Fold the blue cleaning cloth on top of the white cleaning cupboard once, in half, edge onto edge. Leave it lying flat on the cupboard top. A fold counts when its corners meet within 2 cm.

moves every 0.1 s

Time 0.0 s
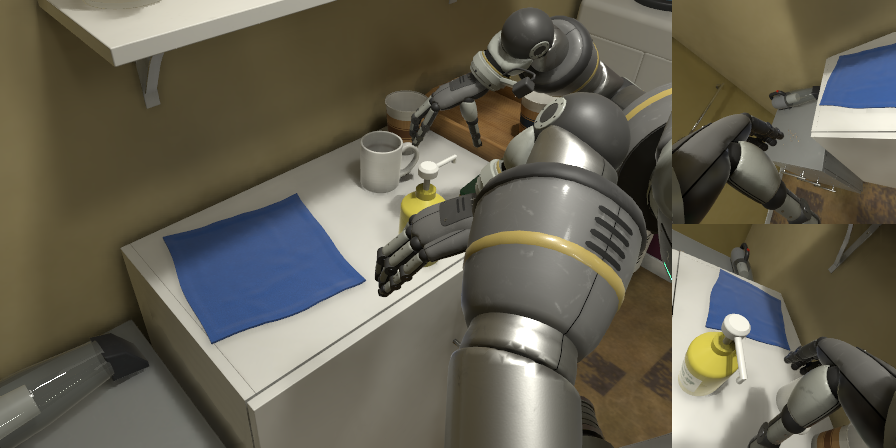C539 R543622457500600500400500509081t513490603i518589604m503589605r489590602l476588586e622623488 L523599357500600500600500490081t513510603i518411604m503410605r489410602l476412586e523582283

hold
R496501502t500503501i500497501m500496500r500496500l500497501 L498502503500499500500t500497501i500503501m500504500r500504500l500503501e501497500
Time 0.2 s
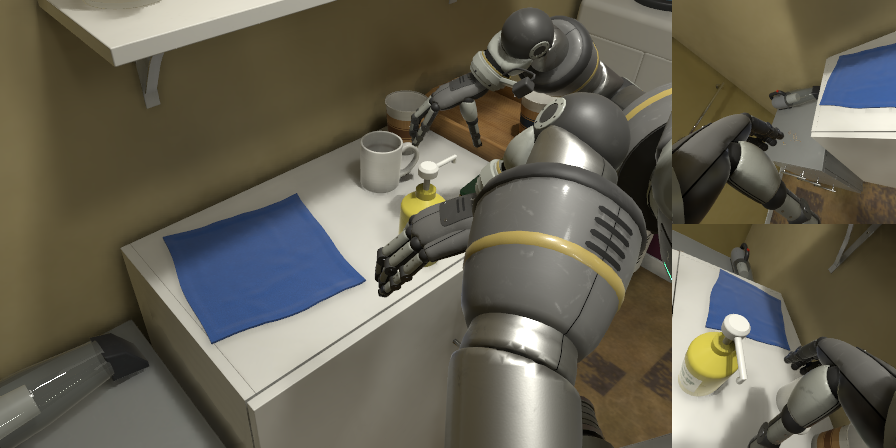C539 R543622457500600500400500509081t513490603i518589604m503589605r489590602l476588586e622623488 L523599357500600500600500490081t513510603i518411604m503411605r489410602l476412586e523582283

R491502505500498501500t500504501i500495501m500495500r500495500l500497502 L495504506500498500500t500496501i500505501m500505500r500505500l500503502e501491501
R486504506500497501500t500505501m500495500r500495500 L491507510500497500500t500495501m500505500r500505500e501488503
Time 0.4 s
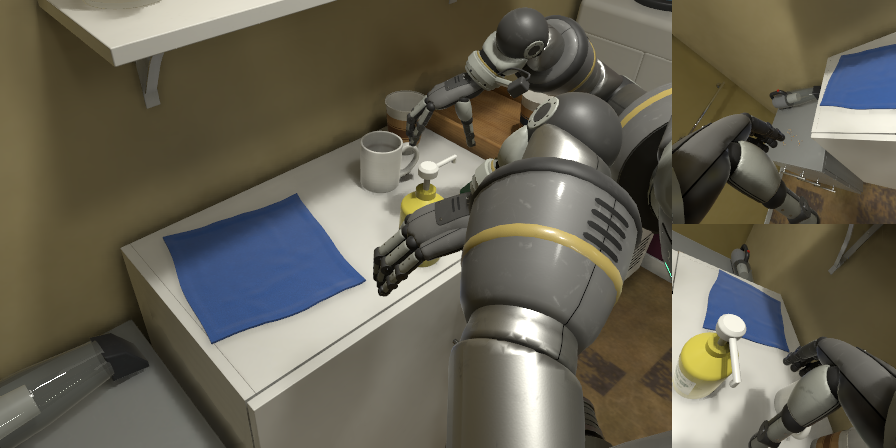C539 R541623458499600500400499507080t513493604i518585605m503586605r490586602l476585587e622622489 L522600359500600500600500492080t513507604i518415605m503414605r490414602l476414587e523580283

R482505507500497501500t500505500i500495500m500495500r500495500 L488510513500496500500t500495500i500505500m500505500r500505500e500489506
R478505508500497501500t500506501i500497500m500498500l500497501 L486511515500496500500t500494501i500502500m500501500l500502501e500488509
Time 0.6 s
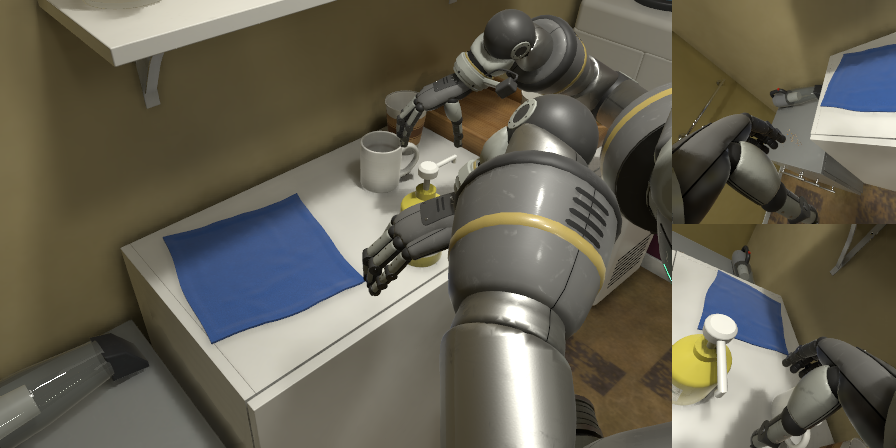C539 R536624460499600500400499505074t513496604i518582605m503583605r490583602l476585588e621621489 L519603362500600500600500495074t513504604i518418605m503417605r490417602l476415587e523578284

R476505509500496501500t500519501i500491501m500495500l500497502 L486513517500495500500t500482501i500509501m500505500l500503502e499488512
R474505509500495501500t500502500i500499500m500499500l500499501 L485515519500494500500t500498500i500501500m500501500l500502501e499487515
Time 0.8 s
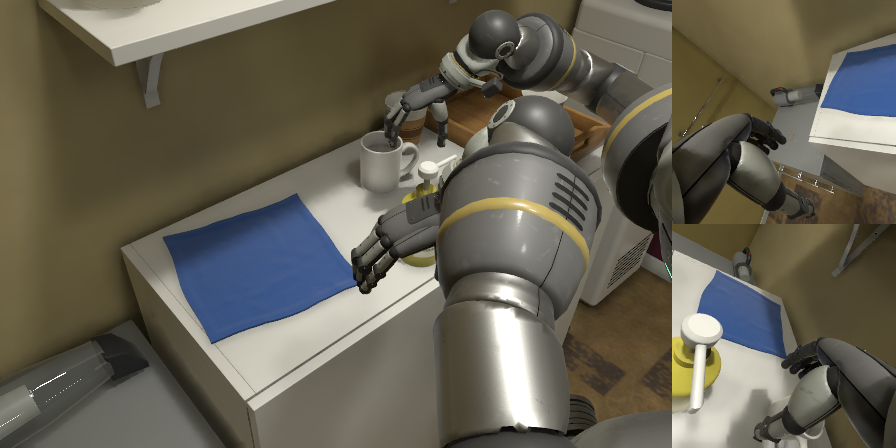C539 R531625462499600500400499502061t513505606i518578606m503581605r490582602l476583589e619617490 L516606365500600500600500499062t513495606i518422606m503419605r490418602l476417588e523575287

R472506509500495502500t500509500i500495500m500496500l500499501 L484515520500494500500t500490500i500506500m500504500l500502501e500484518
R472507507500494502500t500491499i500503499m500501500 L484514521501494501500t500508499i500497499m500499500e500483519
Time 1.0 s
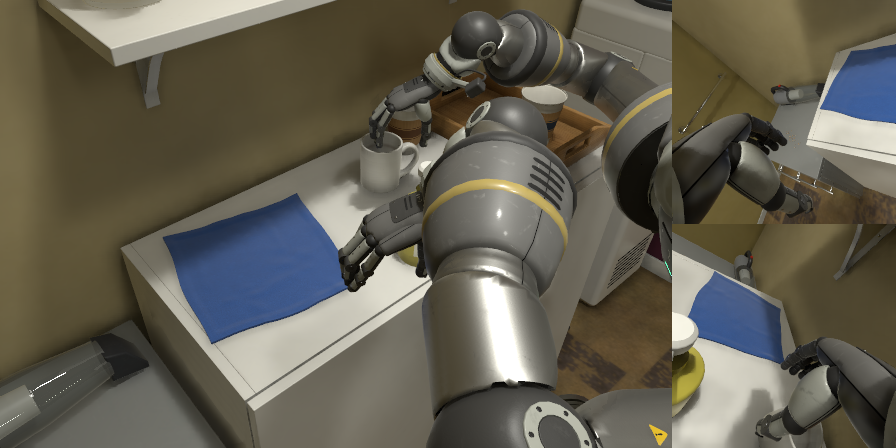C539 R524627463497600500400497498060t513506605i518577606m503580605r490582602l476582589e617613492 L512609370500600500600500504060t513494605i518423606m503420605r490418602l477418589e523572291

R470507504500494502500 L483514521501494501500m500499500e497491522
R469508502500494502500i500504500m500501500 L482515521500494500500m500499500e494501523
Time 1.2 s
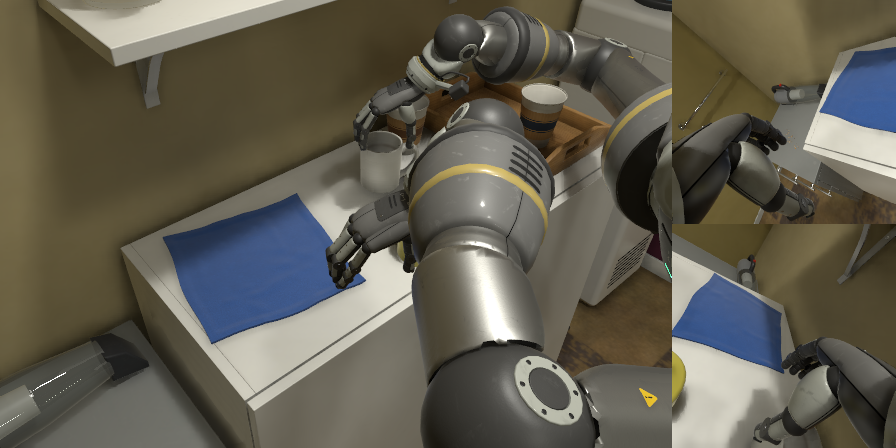C539 R519628464497600500400497494066t513501605i518579605m503581605r490582602l476582589e614607493 L509611374500600500600500508066t513499605i518421605m503419605r490418602l476419589e523569296

R470509500500494502500 L481516520500494500500
R472509498500494502500 L483515519500494500500
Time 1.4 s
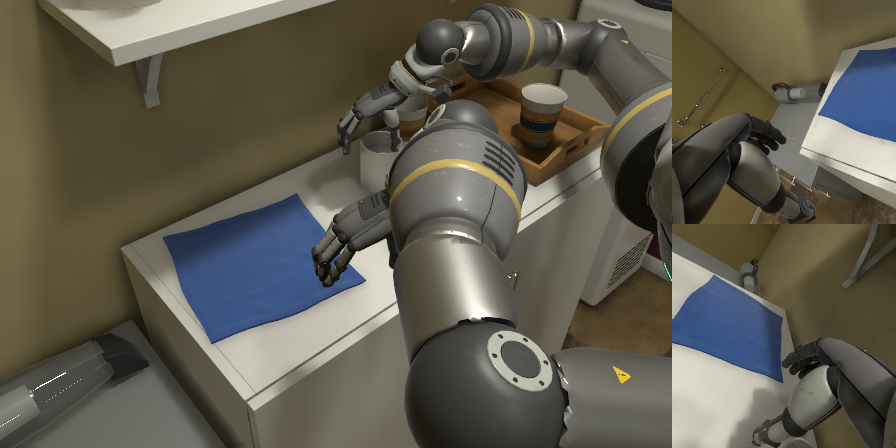C539 R511630464495600499401495488070t513498605i518581605m503581605r490582602l476582589e611599494 L504616379500600500599500513070t513502605i518420605m503419605r490418602l476419589e521571301

R473509496500494501500 L484514518500495500500
R474509496499494501500 L484512517500495500500
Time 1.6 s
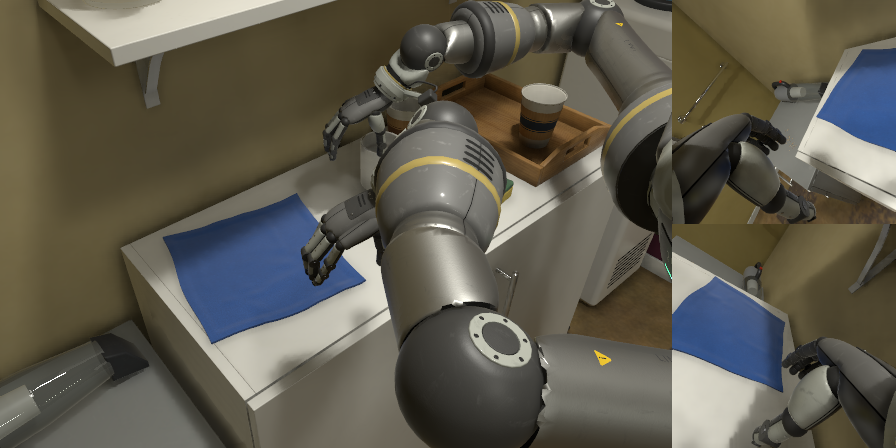C539 R505632463495600499402495483070t513498605i518581606m503581605r490582602l476582589e606590493 L501619383500600500599500517070t513502605i518420605m503419605r490418602l476419589e520573306

R477509497499494502500 L485510515500495500500
R481508498500495502500 L488508513500496501500
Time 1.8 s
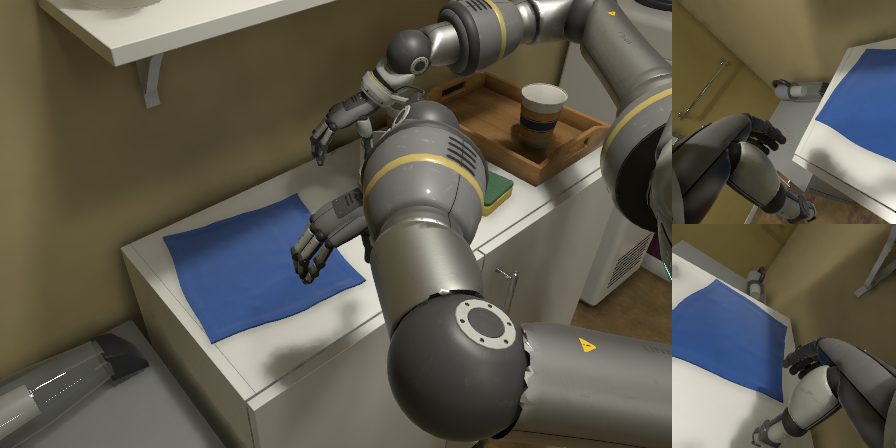C539 R500634463494600498402494479070t513498605i518581606m503581605r490582602l476582589e601584492 L498621386500600499598500521070t513502605i518420605m503419605r490418602l476419589e519574310

R485505498500496501500 L490507511501497501500
R490503498 L493505507501498500500
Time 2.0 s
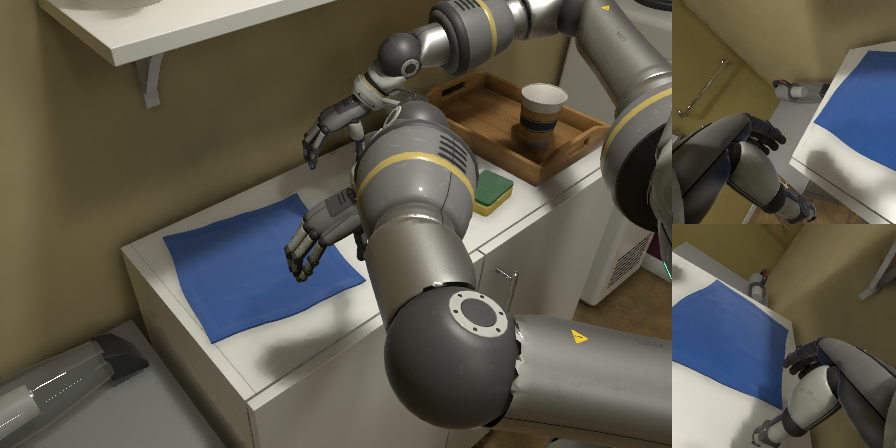C539 R497635462493600498403493477070t513498605i518581606m503581605r490582602l476582589e597580491 L496622388500600500597500523070t513502605i518420605m503419605r490418602l476419589e519575313

hold
R499500500
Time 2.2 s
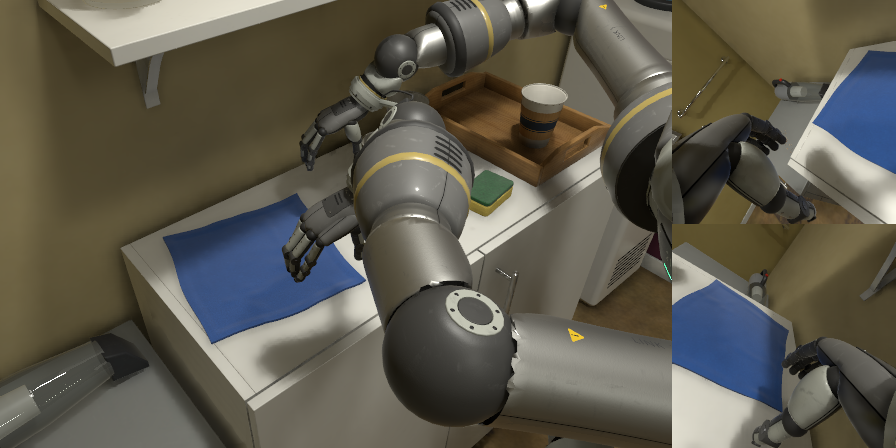C539 R497636462493600498403493477070t513498605i518581606m503581605r490582602l476582589e596579491 L495622389500600500597500523070t513502605i518420605m503419605r490418602l476419589e519576314

hold
L500500500
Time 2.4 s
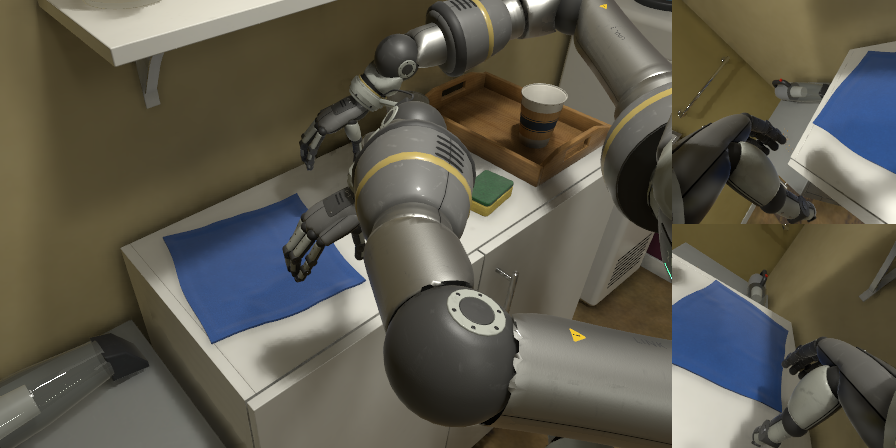C539 R497635462493600498403493477070t513498605i518581606m503581605r490582602l476582589e596579491 L495622389500600500597500523070t513502605i518420605m503419605r490418602l476419589e519576314

R497502499500499500500 L499503502500499500500
R492503499500498500500 L497506505
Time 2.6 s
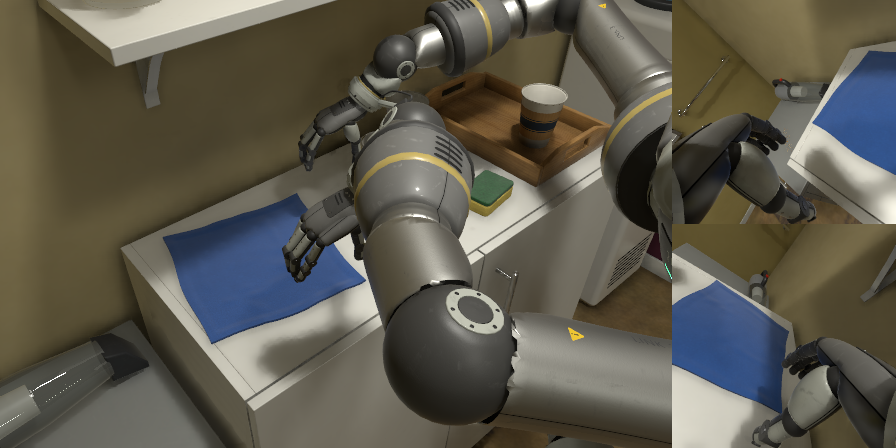C539 R496636462493600498403493475070t513498605i518581606m503581605r490582602l476582589e595579491 L495623389500600500597500524070t513502605i518420605m503419605r490418602l476419589e518576314

R486505499500497499500 L494509507500498500500
R481507498500496499500 L492511509500497500500
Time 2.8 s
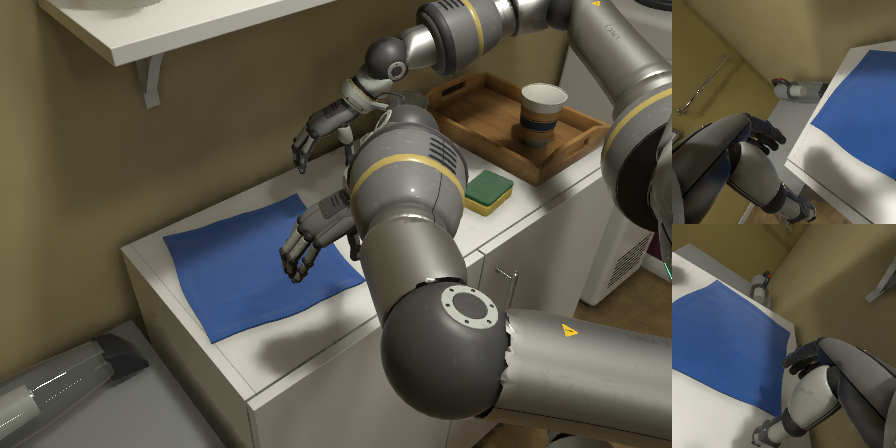C539 R494637462494600498404494474070t513498605i518581606m503581605r490582602l476582589e592577490 L494625390500600500597500525070t513502605i518420605m503419605r490418602l476419589e518577316

R479509498500495499500 L491514511500496500500e500505515
R477510498500495500500 L490517512500496500500
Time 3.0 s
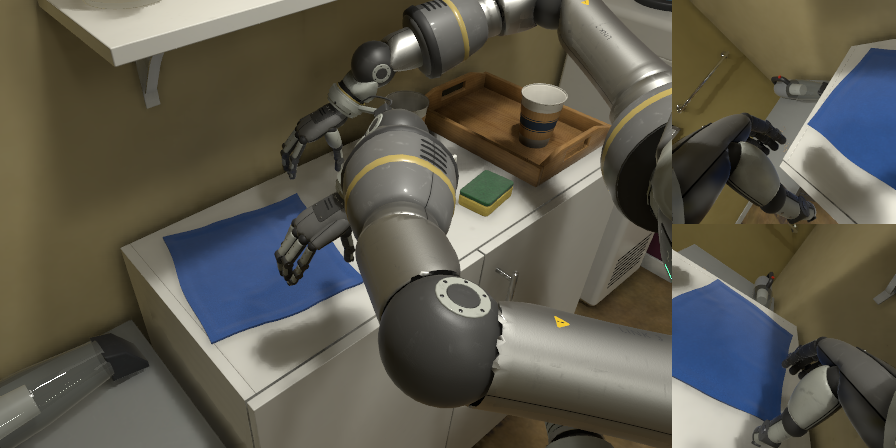C539 R488639461495600498405495469070t513498605i518581606m503581605r490582602l476582589e586575488 L491628393500600500596500529070t513502605i518420605m503419605r490418602l476419589e518579319

R474510497501495500500 L489518513500496500500
R472511496501495499500 L488519513500496500500
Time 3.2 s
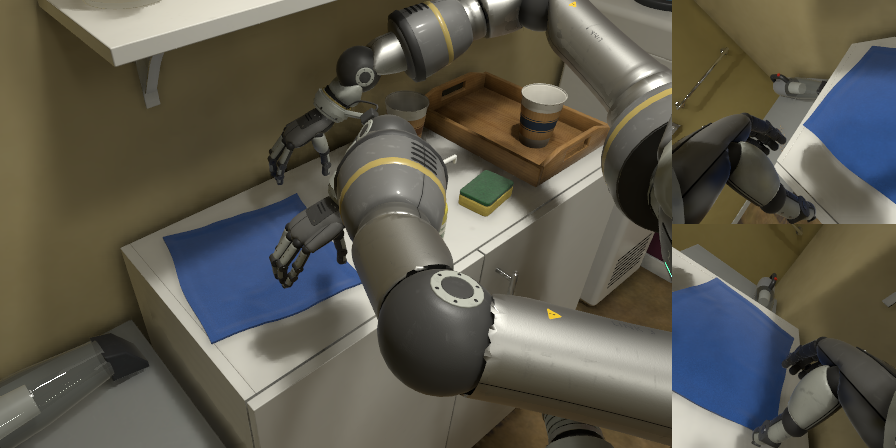C539 R482642460495600498406495466070t513498605i518581606m503581605r490582602l476582589e580575485 L489632396500600500595500531070t513502605i518420605m503419605r490418602l476419589e518581323

R471512495500495499500 L488520514500495501500
R473512495500495499500 L488520515500495501500
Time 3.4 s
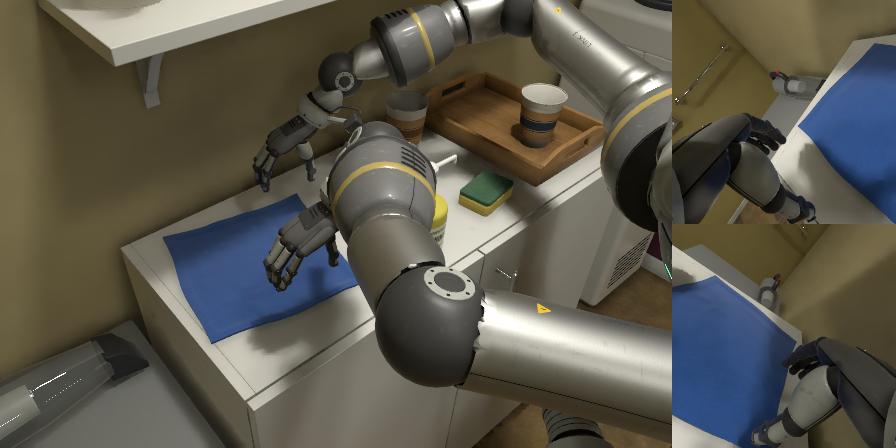C539 R476644459497600498408496462070t513498605i518581606m503581605r490582602l476582589e573577483 L486637399500600500594500535070t513502605i518420605m503419605r490418602l476419589e518584327

R474512494501495499500 L489519516500496500500e501521520
R474513492501496499500 L488520515500496500500e502527519
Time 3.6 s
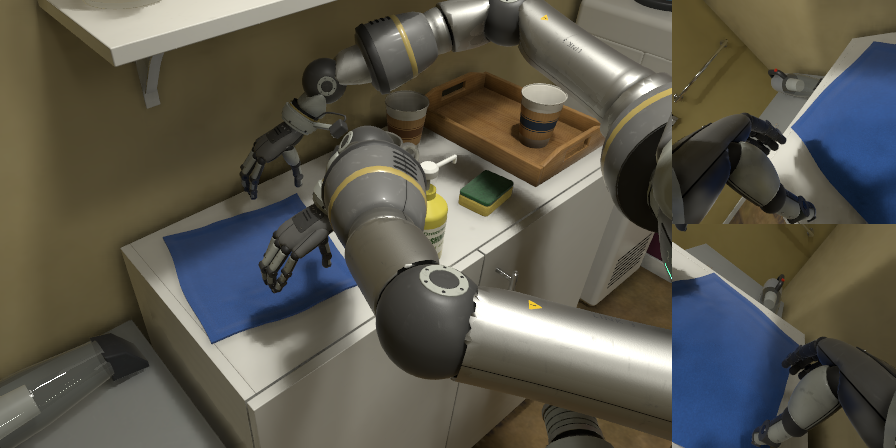C539 R470647458498600499409497459070t513498605i518581606m503581605r490582602l476582589e566579480 L484641403500600500593500538070t513502605i518420605m503419605r490418602l476419589e519588332

R474513492501497499500 L488520514500495500500e503528519
R475511493500497499500 L489518513500495500500e505521519
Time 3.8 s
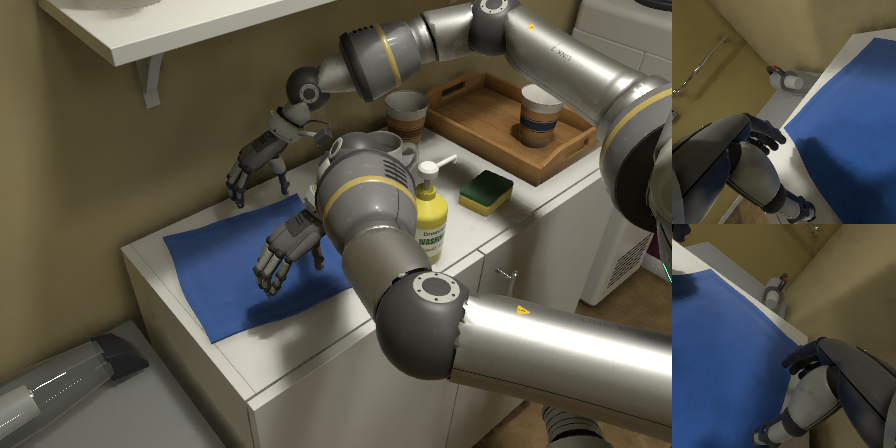C539 R464650456499600499410499456070t513498605i518581606m503581605r490582602l476582589e560582476 L481646406500600500591500542070t513502605i518420605m503419605r490418602l476419589e519594336

R478510492500497499500 L491516512500496501500e506514518
R481509492501497500500 L492515511500497501500
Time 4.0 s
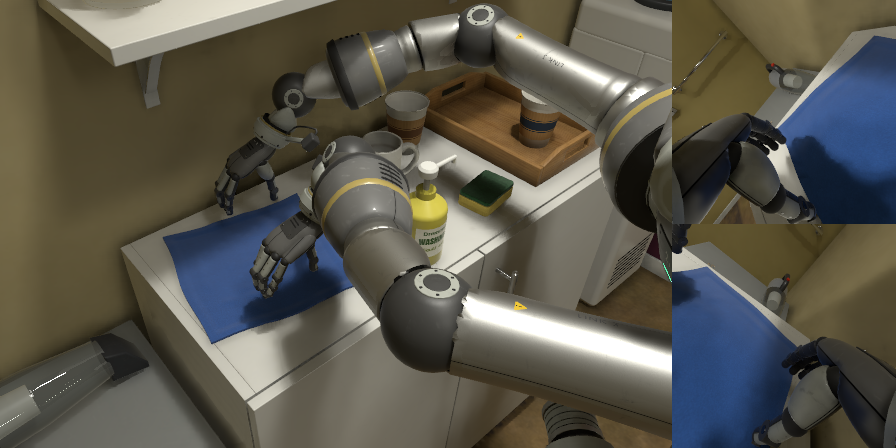C539 R461651455500600499411499455070t513498605i518581606m503581605r490582602l476582589e555585473 L479648408500600500590500543070t513502605i518420605m503419605r490418602l476419589e520598341

R484508494501498500500 L493513509500497500500
R486506496 L494510508
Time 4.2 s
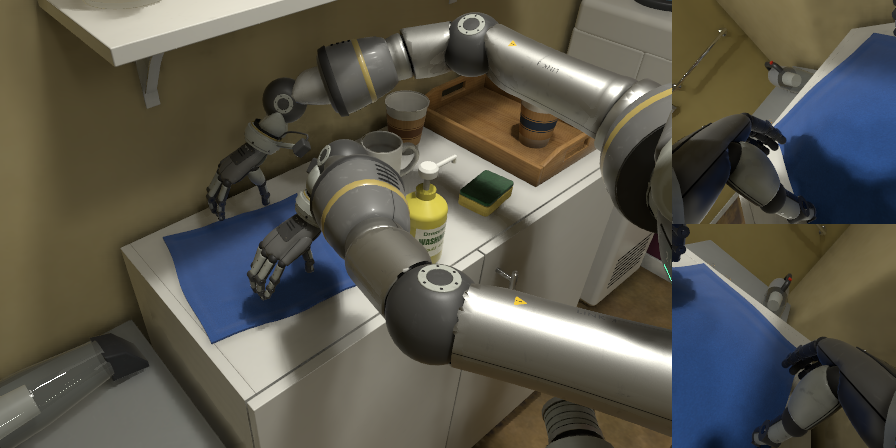C539 R456653453500600500412500453070t513498605i518581606m503581605r490582602l476582589e551587470 L478652410500600499589500546070t513502605i518420605m503419605r490418602l476419589e522600344

R490503497500499499500 L496507505501499500500e504509508
R496501498
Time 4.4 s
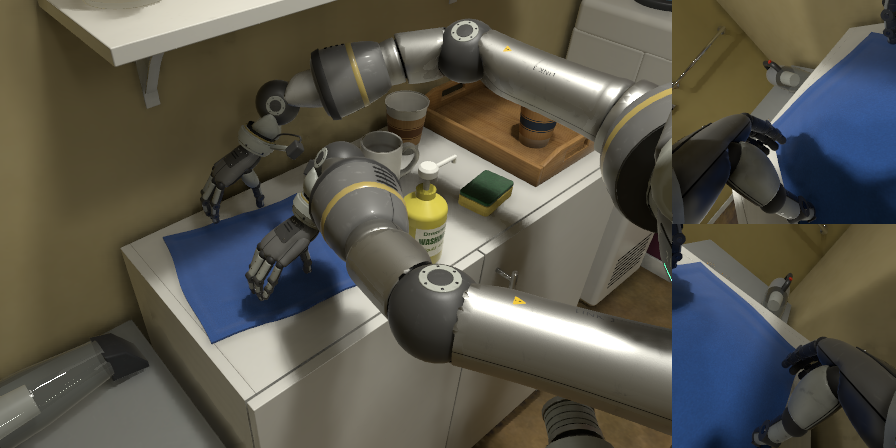C539 R455654452501600499412500452070t513498605i518581606m503581605r490582602l476582589e549588468 L477653411500600500589500546070t513502605i518420605m503419605r490418602l476419589e523602346

L500500500500499501500
hold
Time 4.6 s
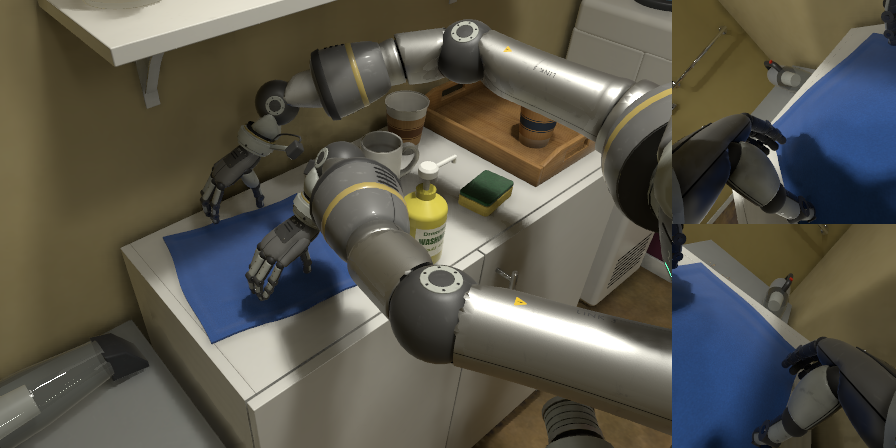C539 R455654452501600499412500452070t513498605i518581606m503581605r490582602l476582589e548589467 L477653411500600500588500547070t513502605i518420605m503419605r490418602l476419589e523602346

L500500501500500500500
R499503501 L499503499
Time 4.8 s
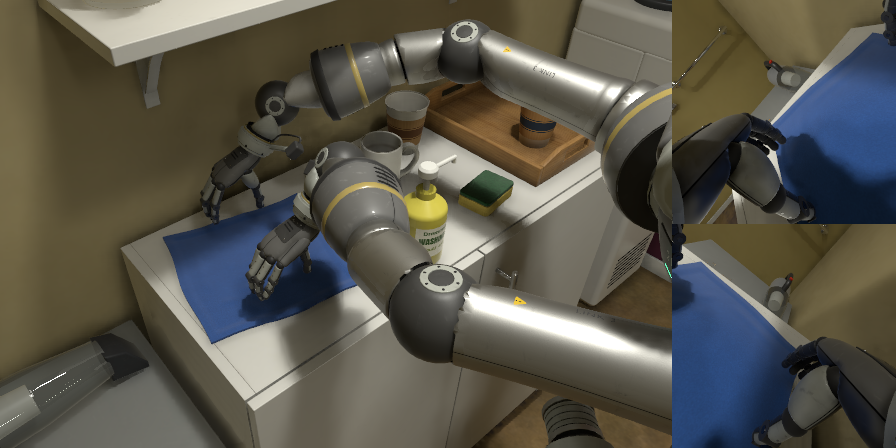C539 R455654452501600500412500452070t513498605i518581606m503581605r490582602l476582589e548589467 L477653411500600500588500547070t513502605i518420605m503419605r490418602l476419589e523602346

R499506501 L499507499
R500510501 L499512499
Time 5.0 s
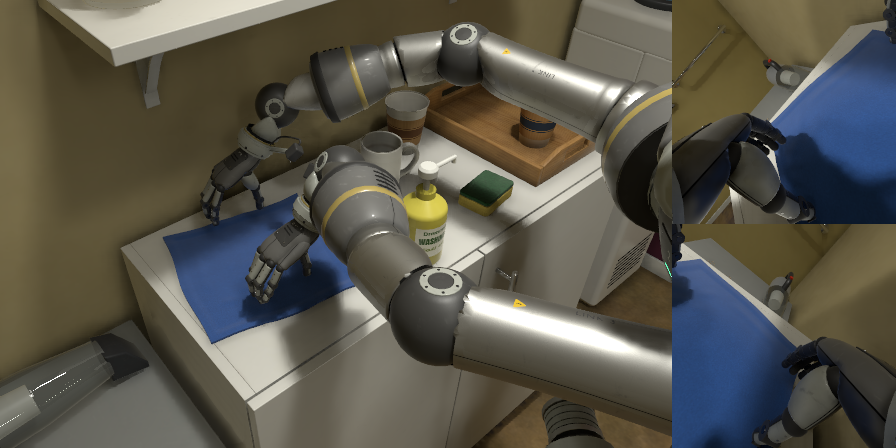C539 R454656453500600500412500452070t513498605i518581606m503581605r490582602l476582589e548590467 L477655411500600500588500547070t513502605i518420605m503419605r490418602l476419589e523603346

R500513500 L499514500
R501512499 L500513500e501512501
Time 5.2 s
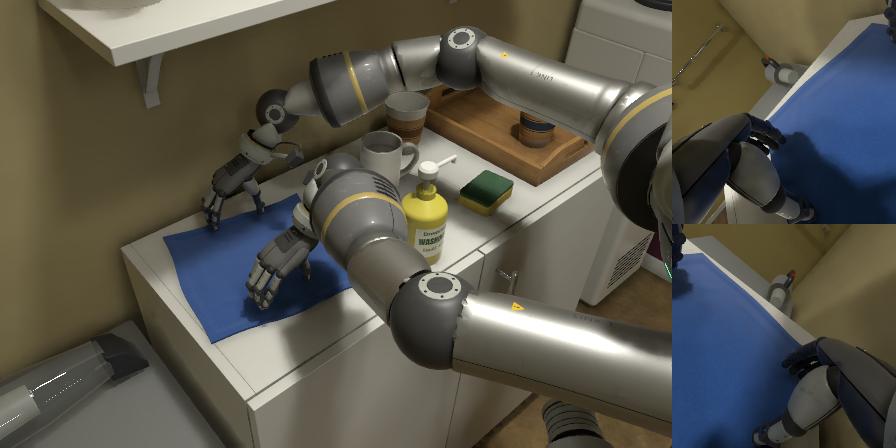C539 R455659452501600500412500452070t513498605i518581606m503581605r490582602l476582589e548591467 L476658411500600500588500547070t513502605i518420605m503419605r490418602l476419589e523605346

R501509499 L500510500e501513500
R501508500 L500507500
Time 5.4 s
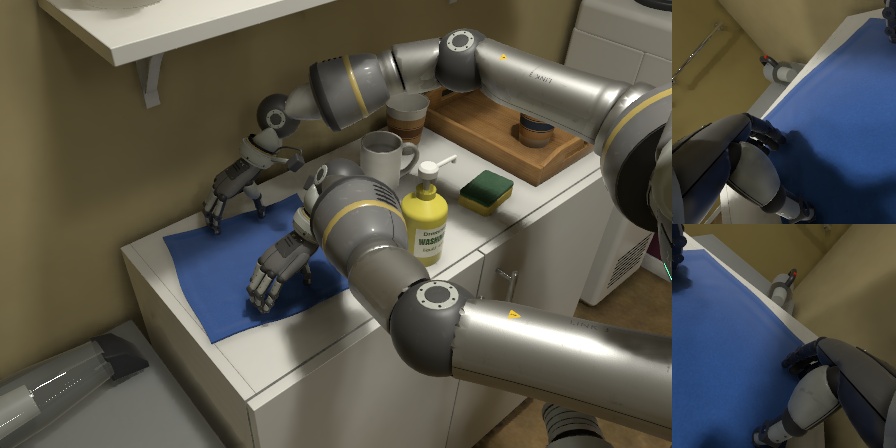C539 R455661452501600500412500452070t513498605i518581606m503581605r490582602l476582589e548592467 L476660411500600500588500547070t513502605i518420605m503419605r490418602l476419589e524608346

R501506500 L500505500
R500504500 L500504500
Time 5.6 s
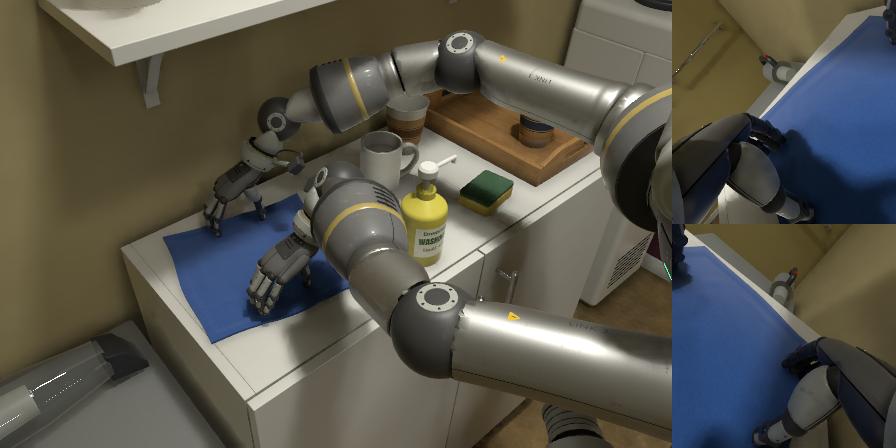C539 R455662452501600500412500452070t513498605i518581606m503581605r490582602l476582589e547593467 L476661411500600500588500547070t513502605i518420605m503419605r490418602l476419589e524608347

R500503500 L499503500
R500503500 L499502501
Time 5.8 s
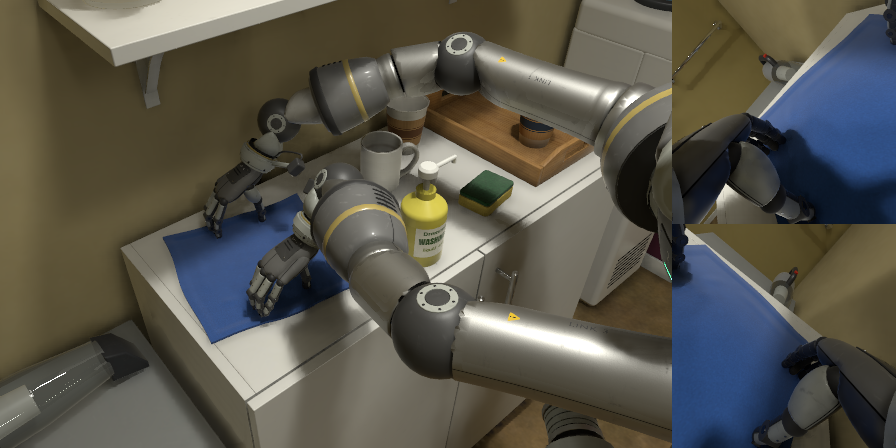C539 R455662452501600500412500452070t513498605i518581606m503581605r490582602l476582589e547593467 L476661411500600500588500547070t513502605i518420605m503419605r490418602l476419589e524609347

R500501500
hold
hold
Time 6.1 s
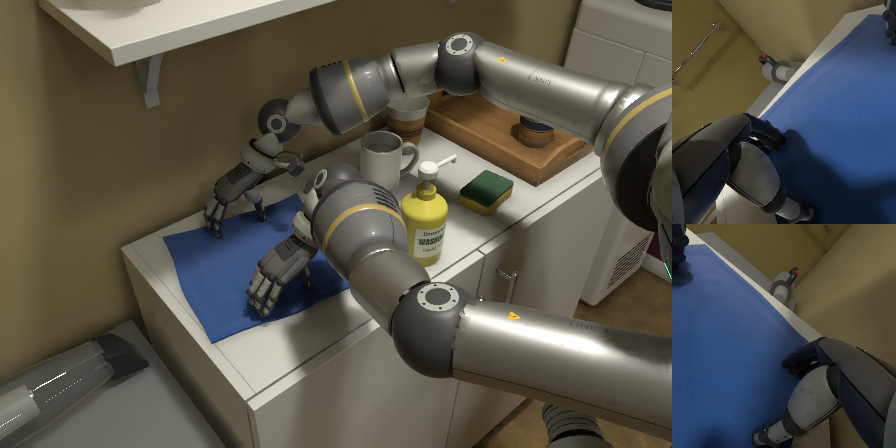C539 R455662452501600500412500452070t513498605i518581606m503581605r490582602l476582589e547593467 L476662411500600500588500547070t513502605i518420605m503419605r490418602l476419589e524609347

R500501500
R500502500 L500502500
R500503500 L500503500
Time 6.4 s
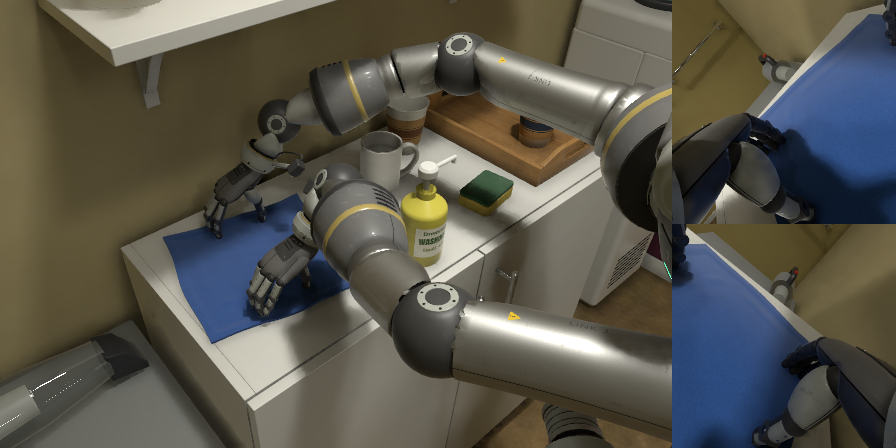C539 R455663452500600500412500452070t513498605i518581606m503581605r490582602l476582589e547594467 L476662411500600500588500547070t513502605i518420605m503419605r490418602l476419589e524609347

R500503500 L500503500
hold
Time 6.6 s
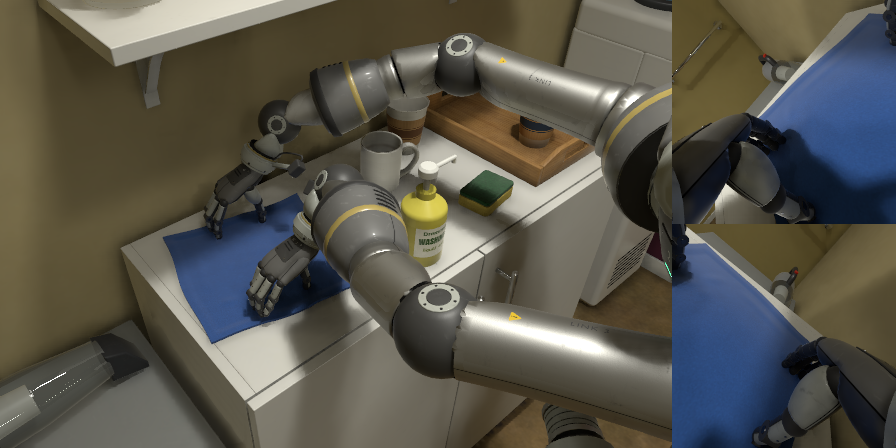C539 R455663452500600499412500452070t513498605i518581606m503581605r490582602l476582589e547594467 L476662411499600500588501547070t513502605i518420605m503419605r490418602l476419589e524609347

hold
Rt500503500i500497500m500496500r500497500l501497501 L500503500t500497500i500505500m500504500r500503500l500503501
R500503500t500506500i500494500m500495500r500493500l501496502 Lt500495500i500506500m500505500r500507500l500504502
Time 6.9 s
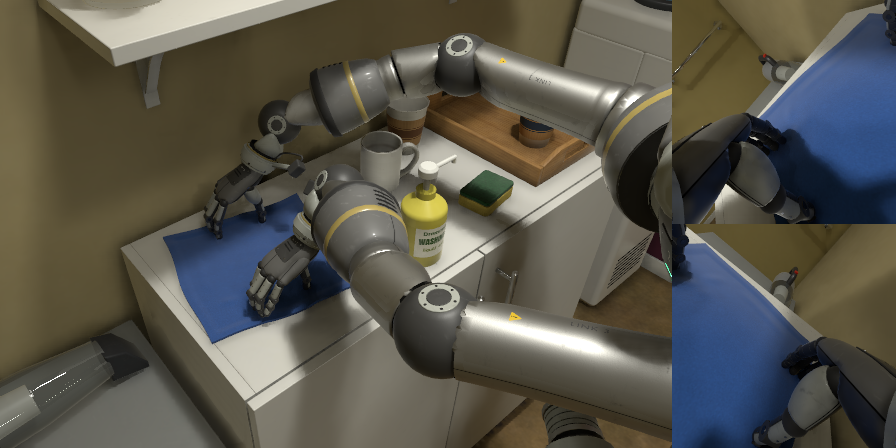C539 R455663452500600499412500452070t512498605i518581606m503580605r490581602l476581590e547594467 L476662411499600500588501547070t513502605i518420605m504419605r490419602l477420590e524609347

Ri500491500m500495500r500495500 Li500506500m500506500r500505500l500505502
Rt500505500i500496500m500495500r500495500l500497501 Lt500495500i500506500m500506500r500505500l500504501
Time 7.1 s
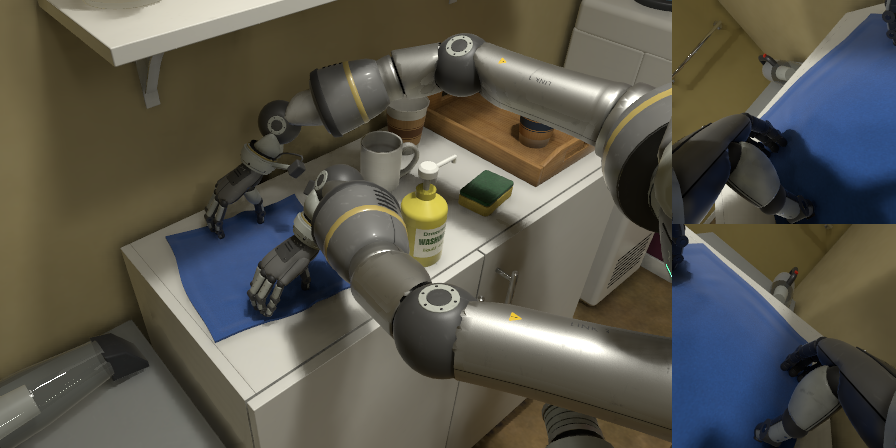C539 R455663452500600499412500452062t512501604i518575605m503576605r490576602l477578591e547594467 L476662411499600500588501547063t513499604i518425605m504423605r490424602l477424591e524609347

Rt500505500i500496500m500495500r500496500l500495501 Lt500494500m500505500r500505500
Rt500505500i500496500m500495500r500496500 Lm500505500
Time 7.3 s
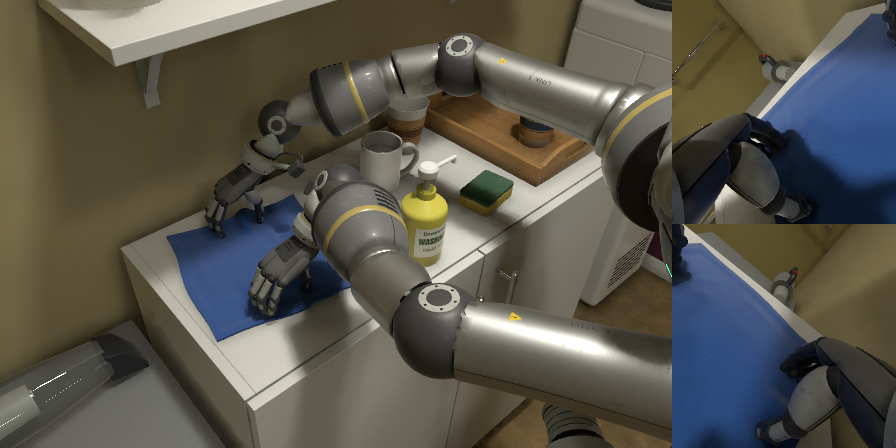C539 R455663452500600499412500452058t512503604i518574605m503574605r490573602l477574591e547594467 L476662411499600500588500547058t513497604i518427605m504426604r490427602l477426592e524609347

Rt500502500i500499500m500500501r500496500l500497500 Lt500497501i500503501m500501501r500504500l500502500
Rt501507500i500496500m500498500r500495500l500496500 Lt500493500i500506500m500502500r500506500l500505500
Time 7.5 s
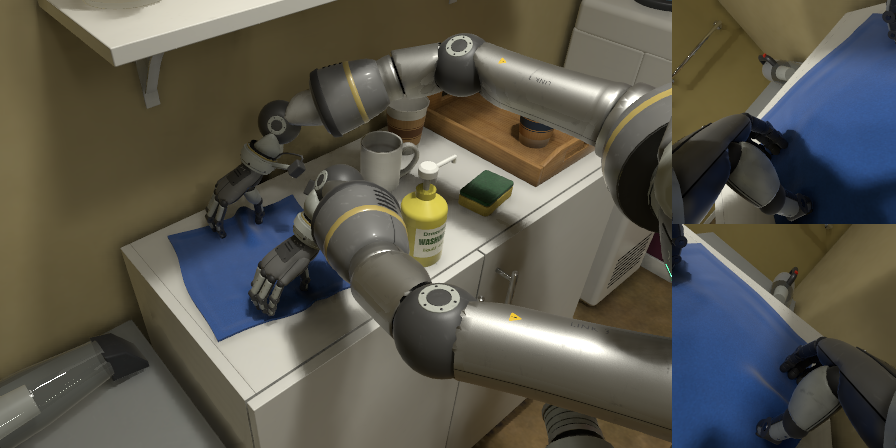C539 R455663452500600499412500452056t512504604i517573605m503573605r490571602l477572591e547594467 L476662411499600500588500547057t512497605i518428605m504427605r490429602l477428592e524609347

Rt501512500i500494500m500497500 Lt501488500i500508500m500503500
Rt501513500i500493500r500497500l500497500 Lt501487500
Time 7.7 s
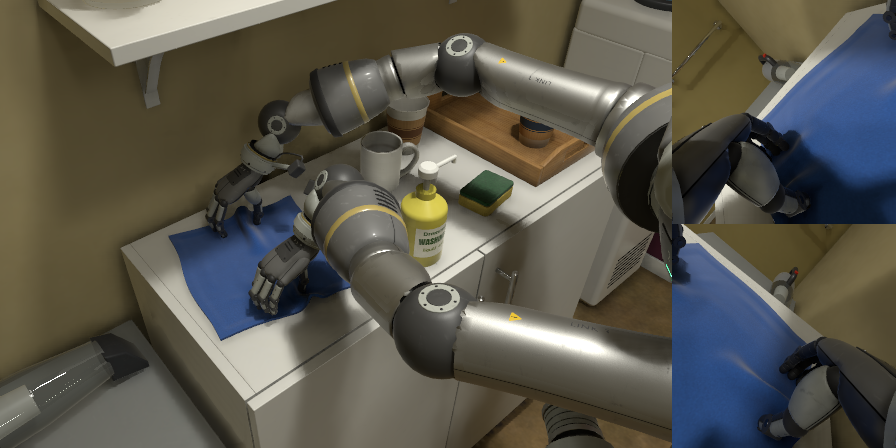C539 R455663452500600499412500452048t513510604i517570605m503571605r490568602l477570592e547594467 L476662411499600500588500547048t513491605i518432605m504428604r490433602l477431592e524609347

Rt500510500i500494500m500496500r500497500l500497500 Lt501489500i500506500m500504501r500503500l500503500
Ri500495500m500495500r500495500l500495500 Lt500494500i500505500m500504501r500504500l500504500
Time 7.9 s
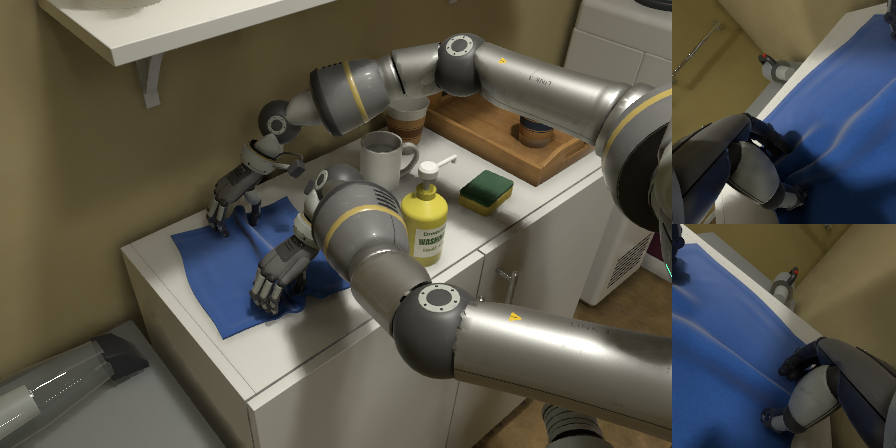C539 R455663452500600499412500452040t513515604i517567605m503569605r490566602l477568592e547594467 L476662411500600500588500547041t513486605i517435605m504431605r490434602l477433592e524609347

Rt500502500m500495500r500494500l500494500 L499504500t500497499m500504500r500506500l500506500
Ri500496499m500496500r500494500l500495500 Li500504500m500504500r500506500l500505500
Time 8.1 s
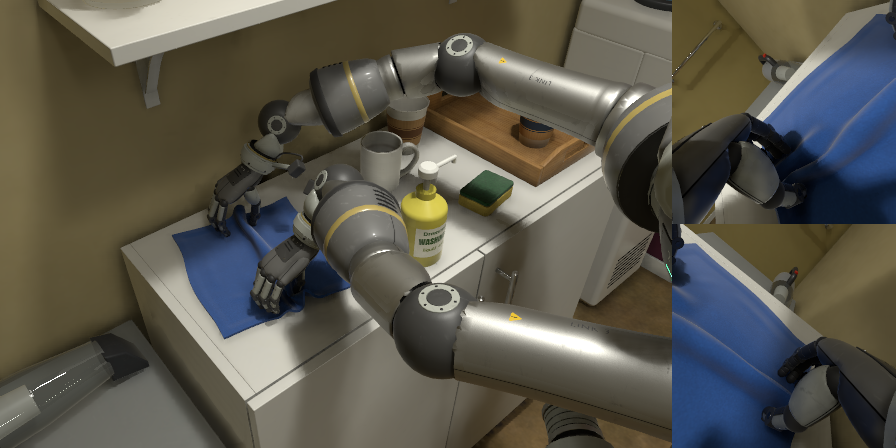C539 R455663452500600499412500452037t513516605i517565605m503566605r490563602l477564592e547594467 L476662411499600500588500547038t513485604i517437605m504433605r490438602l477436592e524609347

Ri500497500l500496500 Lt500499500l500504500
Rm500498500r500497500l500497500
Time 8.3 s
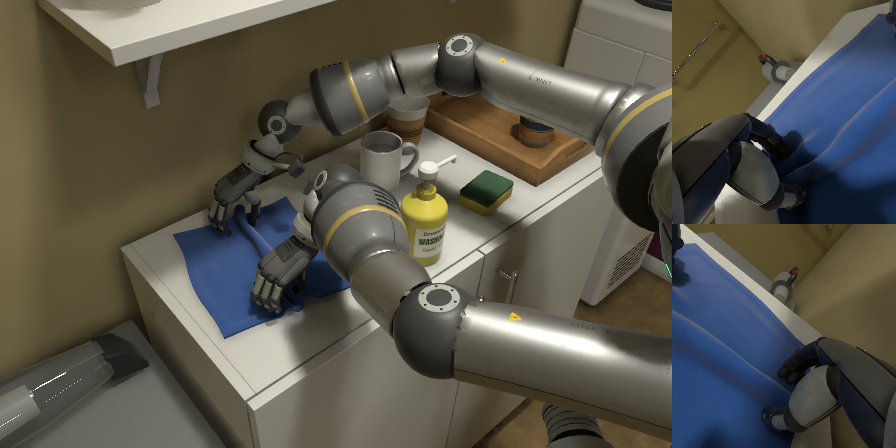C539 R455663452500600499412500452035t513516605i517564605m503564605r490560602l477561592e547594467 L476662411499600500588501547036t513485604i517438605m504435605r490441602l477439592e524609347

Lr500502500l500502500
Rm500498500r500498500l500498500 Lm500501500l500502500
Lt500501500i500501500r499500500l500501500
Lt500505501i500495501m500496501r500493501l500494501
